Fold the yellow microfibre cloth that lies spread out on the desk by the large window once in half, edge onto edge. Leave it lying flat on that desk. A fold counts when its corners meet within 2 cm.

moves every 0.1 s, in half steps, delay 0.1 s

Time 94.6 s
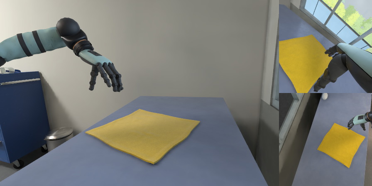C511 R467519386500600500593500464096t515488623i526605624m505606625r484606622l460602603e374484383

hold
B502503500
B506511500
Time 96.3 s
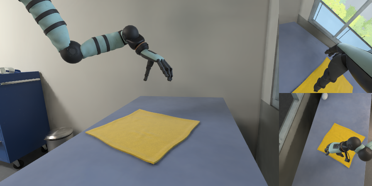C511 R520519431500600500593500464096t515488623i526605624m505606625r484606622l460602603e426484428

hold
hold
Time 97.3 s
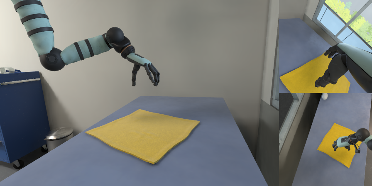C511 R499524418500600500597500474080t515500624i525594626m505595625r485594622l463591608e403491416

R422524451500500500500t500510500i499490500m500489500r501490500l501494501
R429522455500496500500t500511500i499490500m500489500r501490500l501494500
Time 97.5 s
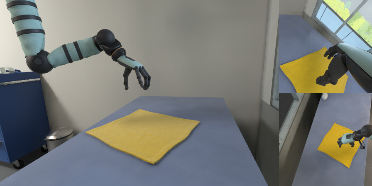C511 R490526413500600500597500474067t515506624i524587626m505587625r486588622l464584610e392492411

R433522459500494500500t500511500i499490500m500490500r501490500l501493499
R441522466500494500500t500511500i499490500m500490500r501489500
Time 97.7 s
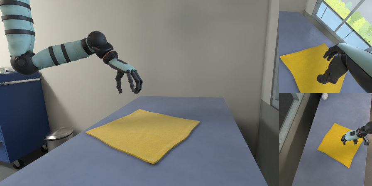C511 R483529408500600499597500476053t515513624i524581626m505581625r486581622l465579610e379492408

R447522468500494500500t500501500i500499500m500499500r501494500l501496499
R448522469501494498500i500498500m500499500r500499500l500501500
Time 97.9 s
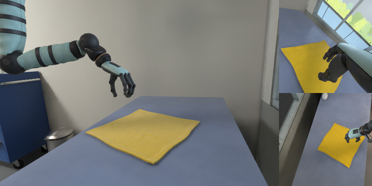C511 R477531404499600499598500478044t515517624i523576626m505576625r487575622l466576610e369490408

R449522472501494498500t499500500i500496500m500497500r500498500l500499500
R449524472500494500500t500504500m500495500l501497500
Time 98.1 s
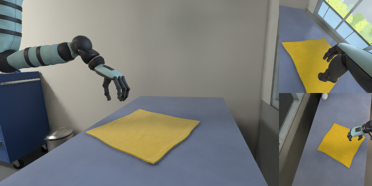C511 R471534401500600499598500480046t515515624i523575626m505576625r487575622l466577610e362488413

R454522472501494498500t500505500
R455522475501494498500i500498500m500499500
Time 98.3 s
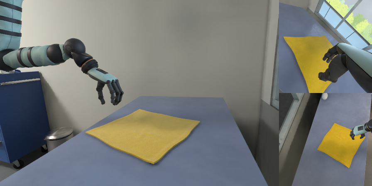C511 R465536397500600499598500482039t515518624i523573626m505573625r487573622l466574610e358486421

R457522478500494500500t500508499i500496499m500498499
R459522475500494500500t500501500i500500499m500499500
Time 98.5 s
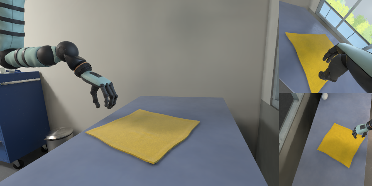C511 R460538395500600499599500484036t515521624i523571626m505572625r487573622l466574610e359485429

R459522475502494501500t500500501i500502500
R460522477502494501500t500498500m500501500
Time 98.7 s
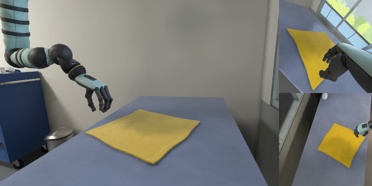C511 R456541392500600500599500486035t515522625i523572625m505572625r487573622l466574610e363485437

R463518477
R475512483
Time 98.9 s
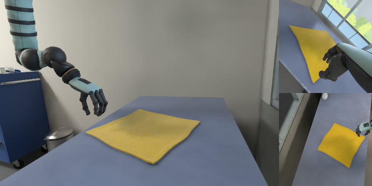C511 R452543389501600500599499488036t515521624i523573626m505572625r487573622l466574610e370484443

R490506493
R497502496499498502500
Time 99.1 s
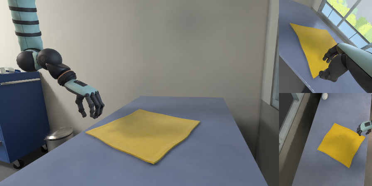C511 R450544388501600500599499488037t515521624i523573626m505573625r487573622l466574610e372485444

hold
hold
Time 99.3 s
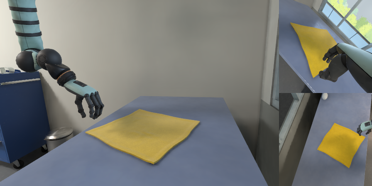C511 R450544388500600500599500489037t515521624i523573626m505573625r487573622l466574610e372485444

hold
R500526500
R499550497
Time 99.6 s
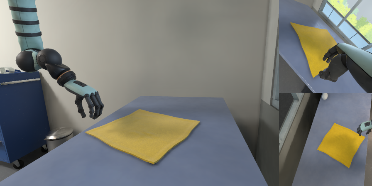C511 R450544388500600500599500489037t515521624i523573626m505573625r487573622l466574610e371485443

R497552496
R500544496
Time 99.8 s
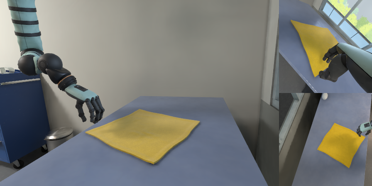C511 R450551388500600500599500489037t515521624i523573626m505573625r487573622l466574610e371485443

R501536498
R499528502
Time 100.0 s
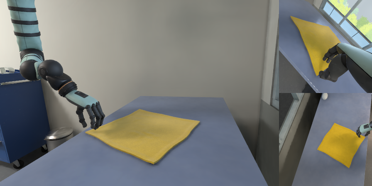C511 R450555388500600500599500489037t515521624i523573626m505573625r487573622l466574610e370485442

R499520502
R500512500
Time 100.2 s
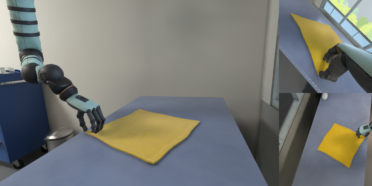C511 R450558388500600500599500489037t515521624i523573626m505573625r487573622l466574610e370485441

hold
R498506499
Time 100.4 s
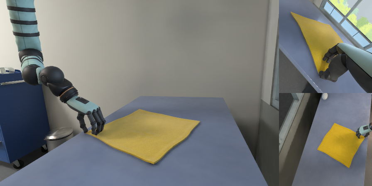C511 R450559388500600500599499489036t515521624i523572625m505572624r487573622l466574610e370485441

Rm500501501
hold
Rt500501500i500499500m500500501r500498500l500499500
R500504500t500502500r500496500l501496500
R503504499t500507499i500497499m500499500r501494500l501494500
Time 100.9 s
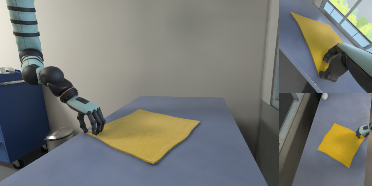C511 R450559388501600500599499489036t515521624i523571625m505571625r487572622l467573610e370485441

R504504500t501513498i500494499m500498500
R505502498t501514497i499493499m500498499r500497500l501497500
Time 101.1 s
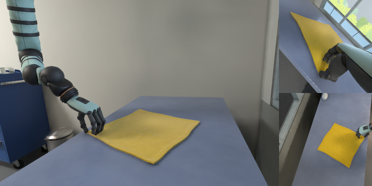C511 R451559388500600500599500489030t515525624i523570625m505570624r487568622l467569610e369485440

R505502498m500498500r500498500l500498500
R504502500t500506499i500495499m500497500r500497500l501497500
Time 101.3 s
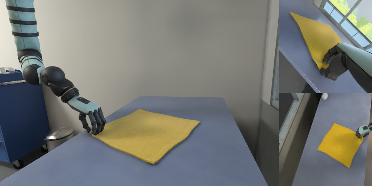C511 R452559387500600500599500489018t516534622i522565624m505568624r487566622l468567610e369486439

R504502500i500496500r500497500l501497500
R504502500t500503500i500496500m500498501r500497500l501497500
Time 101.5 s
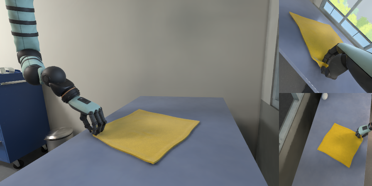C511 R452559387500600500599500489012t516537621i522563624m505566624r488565622l468565610e369486439

R504502500t500503500i500496500m500498501r500497500l501497500
R504502500t500504499i500497499m500498500r500497500l501497500
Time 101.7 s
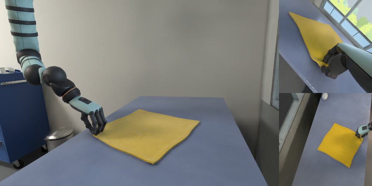C511 R453559387500600500599500489009t516539621i522561624m505564624r488563622l469563610e369486438

R505502498t500504499i500496499m500498500r500496500l501497500
R505502498m500498500
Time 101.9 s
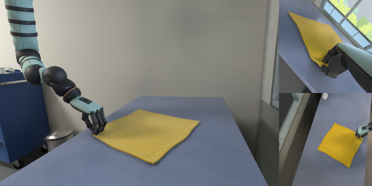C511 R453559387500600500599500489006t516540621i522559623m505562624r488561622l469561610e369486437

R507500499l500498500
Rt500504499i500497500r500499500
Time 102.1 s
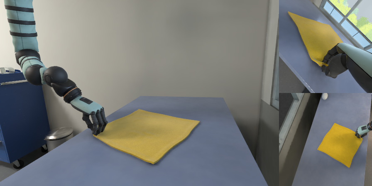C511 R454559387500600500599500489005t516540621i521558624m505560623r488559622l469560610e369486437

R502498501r500499500l500499500
R502492501t500505498i500496499m500499500l500499500
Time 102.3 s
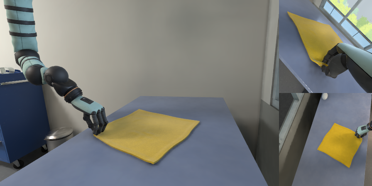C511 R454559387500600500599500489005t516540622i521558624m505560624r488558622l469559610e368486436

R504476497500504500500m500498500r500498500l500498500
R507458495500508500500t501506499
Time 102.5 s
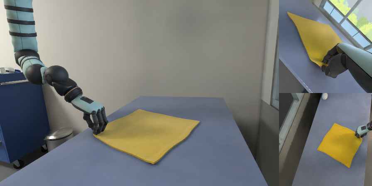C511 R455557387500600500599500488004t516540621i521558624m505560624r488557622l470559610e368486436

R514440487500512500500
R524430479500516500500i500496499
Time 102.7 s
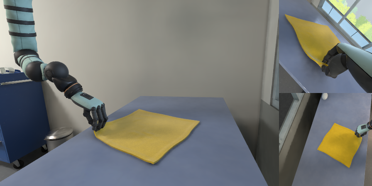C511 R456552386500600500599500485004t516540622i521558624m505559624r488556622l470557610e367486436

R535430466500516500500t501506498i500494499m500498500r500499500l500499500
R542436461500516500500
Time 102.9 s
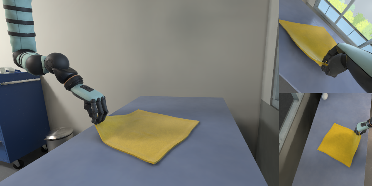C511 R459544384500600500598500478003t516541622i521559625m505559624r488556622l470557610e368487433

R550446454500516500500m500497499r500499500l500498500
R555458449500516500500t501507498i499494498m500497499r500498500
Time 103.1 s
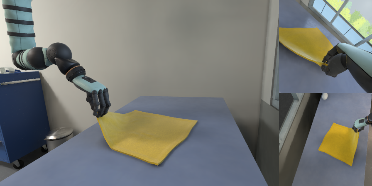C511 R464537379500600500596500472003t516540622i521558625m505559625r489555622l470556610e372489427

R561468446500516500500
R562478444500516500500t501508497
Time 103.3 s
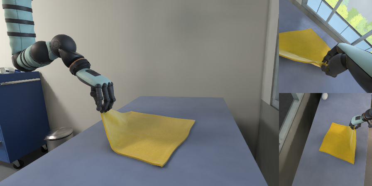C511 R470533373500600500594500466003t515540622i521558625m505558624r489554622l470555610e378491421

R558490447500516500500i499493498m500497499l500499500
R550498454500514500500
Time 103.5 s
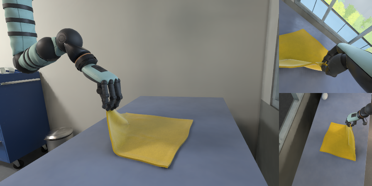C511 R477531367500600500592500460002t515541622i521558625m505558624r489554622l470555610e384492416

R527502473
R507500490498502499500
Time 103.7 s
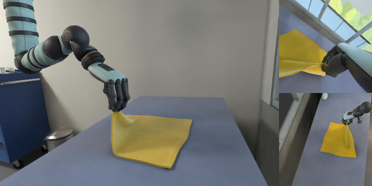C511 R482531362500600501590500456002t515540622i521557625m505558624r489553622l470554610e387492413

Rt501509497
hold
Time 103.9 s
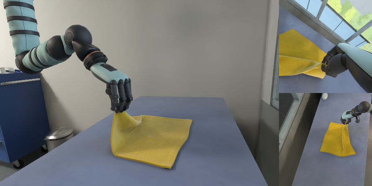C511 R482531362500600500590500456002t515540622i521557625m505558624r489553622l470554610e387492413

hold
Rm500497499r500499500
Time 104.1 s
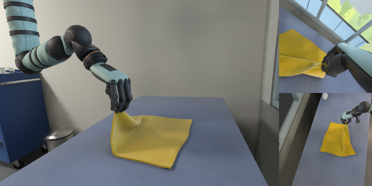C511 R482531362500600500590500456002t515540623i521557625m505558624r489553622l470554610e387492413

hold
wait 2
R523506478500506500500
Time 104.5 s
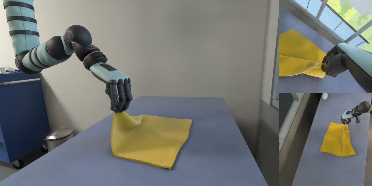C511 R482531362500600500590500456002t515540623i521557625m505558625r489553622l470554610e387492413

R544514457500510500500
R557520450500510500500
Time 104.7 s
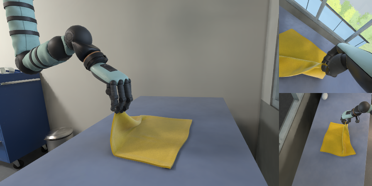C511 R486532359500600500588500453002t515540623i521557625m505558625r489553622l470554610e392492410

R551528452500512500500
R550534454500514500500
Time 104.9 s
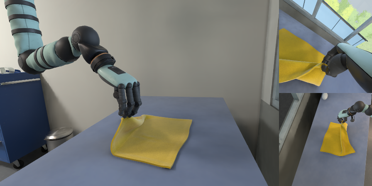C511 R492535353500600500586500450002t515540623i521557625m505558625r489553622l470554610e398492406

R549540456498512499500
R542548461498512499500
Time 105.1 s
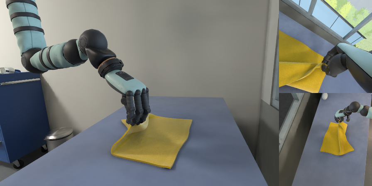C511 R498539348500600501584500445002t515540623i521557625m505558625r489553622l470554610e404491402

R534552468498512499500
R525550477498510499500
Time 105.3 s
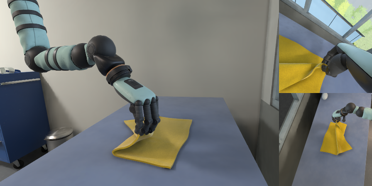C511 R502544344500600500581500442002t515540622i521557625m505558625r489553622l470554610e409490400

R517546484500508500500
R512538490500506500500
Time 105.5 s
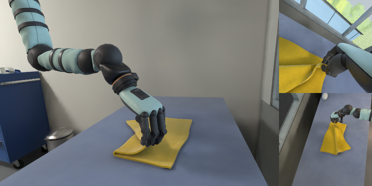C511 R505550342500600500579500439002t514540622i521557625m505558625r489553622l470554610e412489398

R508528493498504499500
R504514497
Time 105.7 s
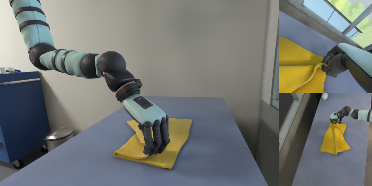C511 R506554341500600500578500437002t514540622i521557625m505558625r489553622l470554610e413489398

R500506500500502500500
hold
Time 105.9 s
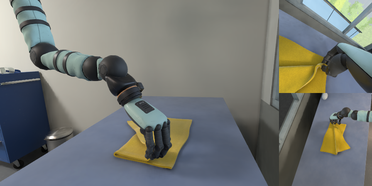C511 R506555340500600500577500437002t514540622i521557625m505558625r489553622l470554610e414489398

hold
R502500496
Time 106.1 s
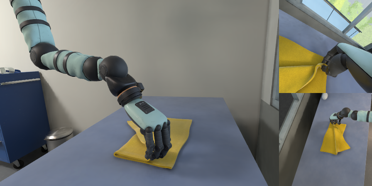C511 R506555341500600500577500436002t514540622i521557625m505558625r489553622l470554610e414489398

R508500493t502505498i500496498m500498499r500502500l500501500
R508498493t501496501i500502500m500503500r499508500l499505500
